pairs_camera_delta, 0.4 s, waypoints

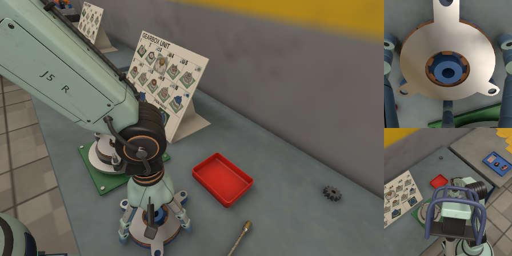R -86 203 458, -3 78 62, -94 -23 24, 142, tips 0 -83 147, 69 40 148, -68 39 148. Base. Camera 465, 3 -78 -62

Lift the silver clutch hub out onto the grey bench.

position x=+0 y=-6 z=-5 thumb thumb_x=+0 thumb_y=+7 thumb_z=+0 index index_x=-3 index_y=-2 index_z=-1 middle middle_x=+2 middle_y=-2 middle_z=-1
